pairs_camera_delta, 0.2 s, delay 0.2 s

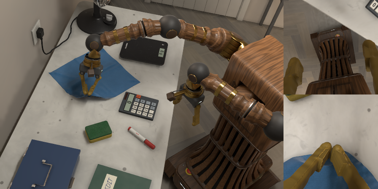R -222 -12 1481, -18 90 39, -97 -23 8, 0. L 165 63 1330, -9 63 77, -56 -67 48, 100. Camera 1965, 10 -63 -77

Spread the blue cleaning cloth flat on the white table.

R: position x=+2 y=-66 z=+41 rotation rx=+1.7 ry=+3.2 rz=+3.1 grip=-1 | L: position x=+0 y=+0 z=+0 rotation rx=+0.0 ry=-0.1 rz=+0.0
